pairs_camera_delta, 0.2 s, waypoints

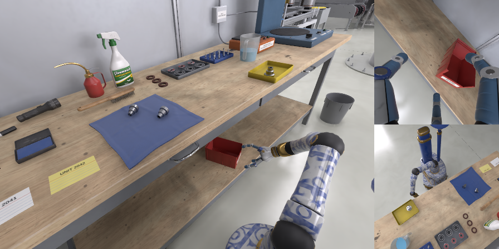R 371 204 1117, -72 32 61, 37 -57 73, 126, tips 0 -71 147, 62 36 147, -62 36 147. Camera 1306, -8 -80 -60

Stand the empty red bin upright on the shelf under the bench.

done
